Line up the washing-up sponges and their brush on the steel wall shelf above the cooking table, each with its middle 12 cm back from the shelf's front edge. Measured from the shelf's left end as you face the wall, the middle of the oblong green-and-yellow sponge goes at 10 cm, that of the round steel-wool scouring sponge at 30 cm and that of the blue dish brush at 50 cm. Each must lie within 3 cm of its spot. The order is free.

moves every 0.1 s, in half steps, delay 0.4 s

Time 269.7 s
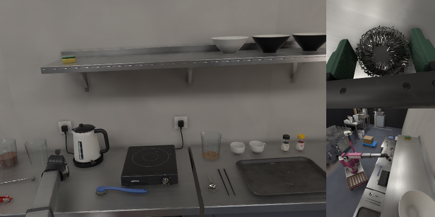C519 R347697565472576558590500543074e365663512

R501496498500500500496
hold
R501498498500502500496
hold
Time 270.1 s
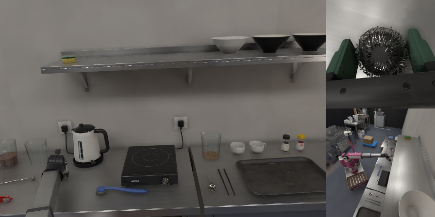C519 R347697565472577558590500543071e365663512

R502498501500500500496
R502496501
R503496500500500500496
hold
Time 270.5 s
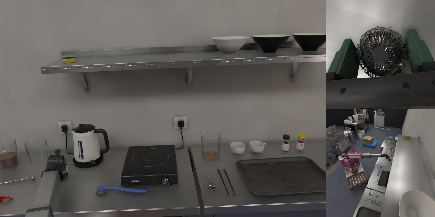C519 R347697565473577558590500543067e365663512

R501490498500500500496
R500480500
R501464498500500500496
R501452498
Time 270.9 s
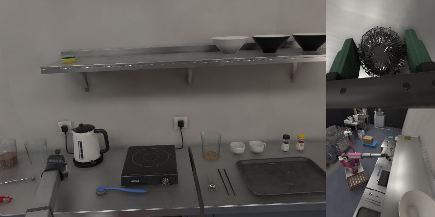C519 R347697565473577558590500543064e364663512

R501434498502500501496
R501420498
R509408495500500500496
R516402492
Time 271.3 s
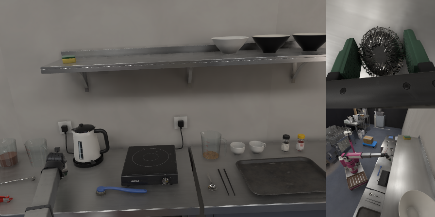C519 R347691565473577558590500543061e364658512

R526404487500500500496
R531406481
R533408478500500500496
R534410476499502502500
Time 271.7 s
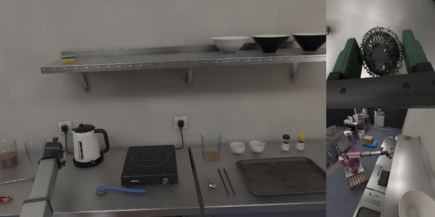C519 R348677564473577558590500543058e365647512

R537412476500504500496
R540412476502504501500
R539414477500504500496
R537414479
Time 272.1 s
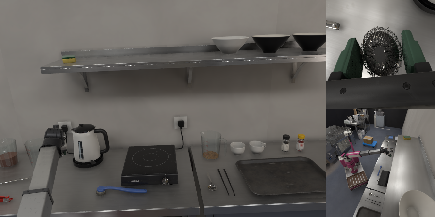C519 R353658560473577558590500543056e369630509

R537412479500504500506
R537412479
R539408480500504500500
R539410480500504500506
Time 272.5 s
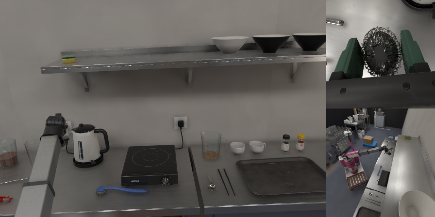C519 R361639555474577559592500540053e377611504

R539408480
R538410482500504500500
R541410484500504500506
R541410487
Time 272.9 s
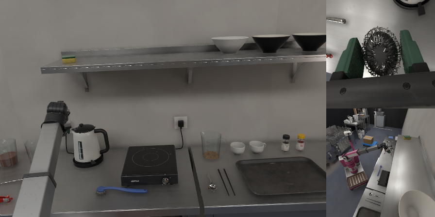C519 R368624552476577559593500538052e381600501

R540412488500502500500
R537410492500504500500
R541408494500504500506
R542406495500504500500
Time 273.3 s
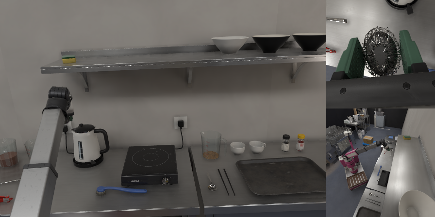C519 R376604548477577560593500536051e389579497

R542408495500504500500
R541408494
R541408497500504500500
R541408497
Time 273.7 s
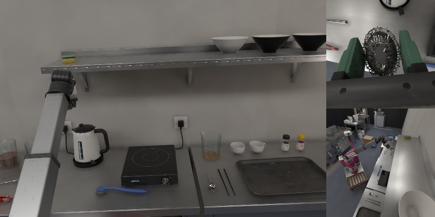C519 R384586546479577560594500533050e395563497

R538408497500504500500
R539408496
R541410497500504500500
R541410500
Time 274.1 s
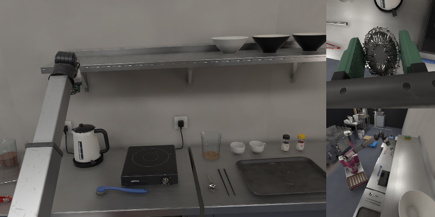C519 R391570546480577561595500531050e400550496

R541412507500504500500
R545414518500504500500
R547422535502504501500
R546432552502504501500
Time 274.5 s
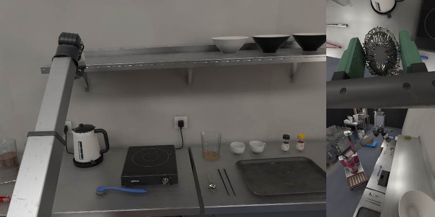C519 R398552545481577561596500529050e406533497

R541454571500504500500
R536472583
R531490589500504500500
R527498588
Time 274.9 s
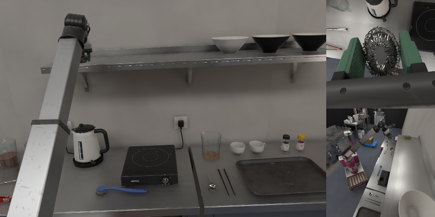C519 R406536550483577562596500527050e413517500

R525504587500504500500
R526510590
R524514591500504500500
R524514591
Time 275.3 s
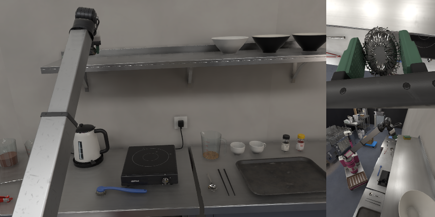C519 R413532567484577562597500524050e419511516

R523514587502504501500
R520510580
R516508567
R514506552
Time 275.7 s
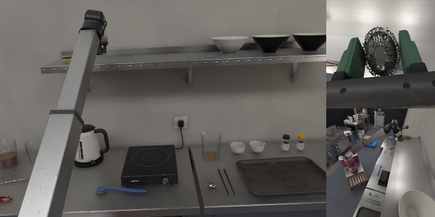C519 R417534585486577562598500522050e422512533

R511502534
R507498521
R503496510
hold
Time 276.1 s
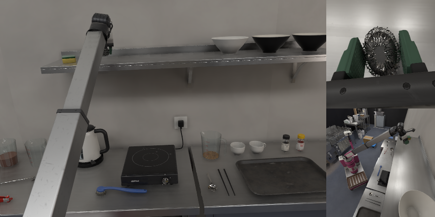C519 R421537601486577562598501521050e425514549

hold
hold
hold
R504498498
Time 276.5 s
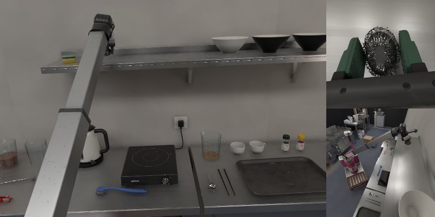C519 R421538605486577563598501521050e426515555

R504500498
R503502500
R503504500
R503506500
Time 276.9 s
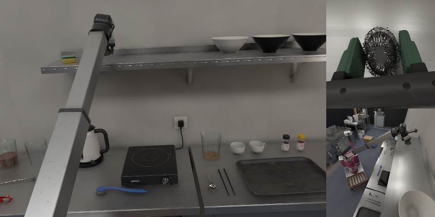C519 R421538605486577563598501521050e426515554

R503506500
R501506498501500498500
R501506498
R502506497
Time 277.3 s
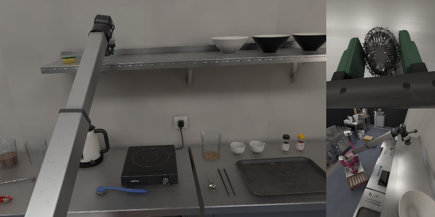C519 R422539605486577563598501521050e426515555

R504508498
R504508498
R503508500
R503506500
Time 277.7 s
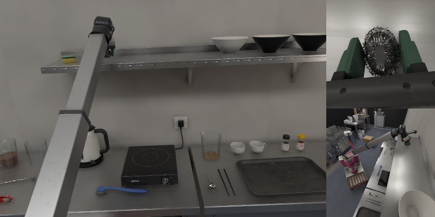C519 R421541606487577563598500521050e426517554

R503506500
R501506498
R501506498
R501506498
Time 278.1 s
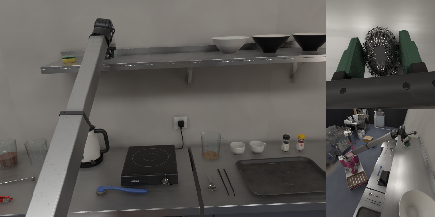C519 R422543606487577563598500521050e426519554

R501504498
R502496497
hold
hold
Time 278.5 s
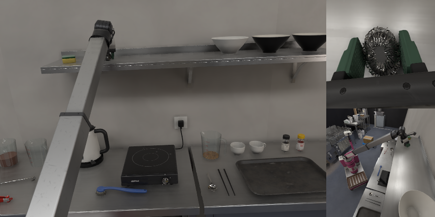C519 R421544606487576563598500521050e426521554

R504498498
hold
hold
R501498498498500499540
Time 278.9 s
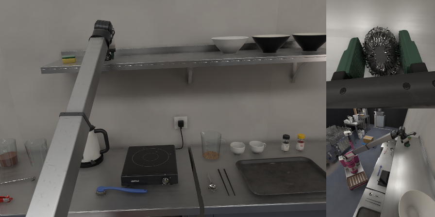C519 R421544606487577563598500521050e426521554

R501498498498500499540
R501498498500500500540
R504496498500500500518
hold
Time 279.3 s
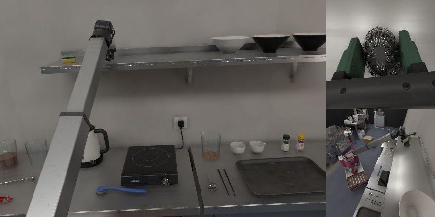C519 R421544606487577563598500521050e426521554

hold
R502494497
R503490493502500501500
R504482485
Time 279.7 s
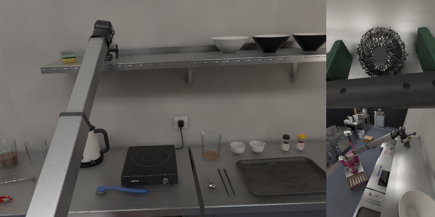C519 R421544606487577563598499521094e426521555

R506472477503502500500
R508462471506502499500
R510456465
R511456458506500499500
